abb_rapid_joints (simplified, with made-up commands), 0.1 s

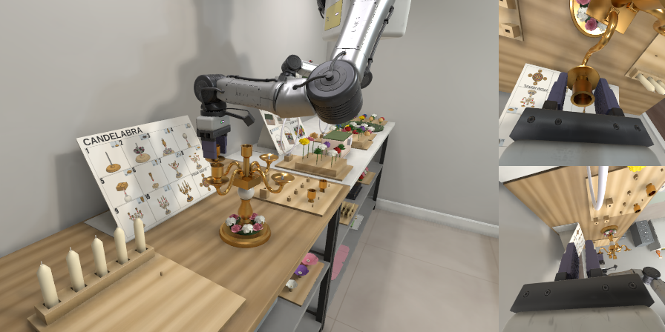R joints -38 23 12 140 52 -79 -49, 222 -255 300, 28 49 -82, -86 50 0, 15. L joints 20 37 -39 99 41 -93 13, 440 271 221, -3 2 -100, 40 92 0, 46. Torso joints 634. Base. Camera 333 1071 473, 1 -94 -34, -100 -2 2
T_ROB_R: MoveAbsJ [-38.4,23.0,11.7,139.9,52.0,-78.5,-49.2], v10, fine, tool0;
T_ROB_R: g_MoveTo 14.7;
T_ROB_L: MoveAbsJ [19.8,36.9,-38.7,98.9,40.9,-93.5,12.6], v10, fine, tool0;
T_ROB_L: g_MoveTo 45.7;
Set_torso [634.3];
Set_base [0.0,0.0,0.0];

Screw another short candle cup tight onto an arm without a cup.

T_ROB_L: g_MoveTo 41.7;
Set_base [0.0,0.1,0.0];
